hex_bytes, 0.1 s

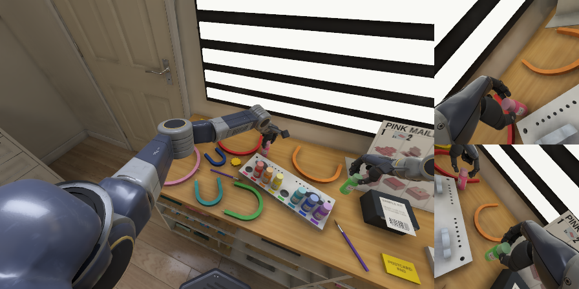R 506 512 331, -1 100 0, 3 0 100, 20, tips 14 29 124, 24 64 125, 6 63 125, -10 43 56, -22 42 51. L 237 562 551, 0 100 0, -70 0 -71, 36, tips 15 -21 124, 24 -72 125, 7 -72 125, -10 -41 63, -22 -40 57. Base. Camera 655, 0 72 70, 100 0 0

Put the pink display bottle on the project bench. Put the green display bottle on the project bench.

8027FE89B8068007E9F49800800800800800800800800800800800800800800800800800800800800800A03800800800800800800800800800800800800800800800800800800
